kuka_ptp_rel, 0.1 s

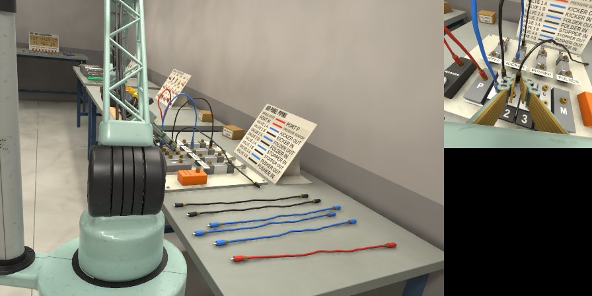R joints -20 40 115 -85 47 146, 838 34 87, 46 -60 -65, -79 -61 0, 13. Torso joints 19. Base. Camera -617 -176 534, 96 -1 -29, 3 -99 13

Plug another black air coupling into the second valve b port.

PTP_REL {A1 -0.02, A2 0.04, A3 0.00, A4 -0.02, A5 0.01, A6 0.05}
GRIP(0.0)
